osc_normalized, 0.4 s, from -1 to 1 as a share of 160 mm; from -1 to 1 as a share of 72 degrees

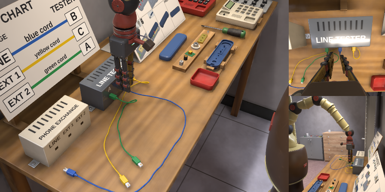R 653 81 85, 0 0 -100, -6 -100 0, 24. Camera 254 766 716, 33 -68 -66, -90 -45 1

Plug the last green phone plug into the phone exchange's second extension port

[-0.166, 0.269, 0.009, 0.004, -0.001, 0.341, 0.64]
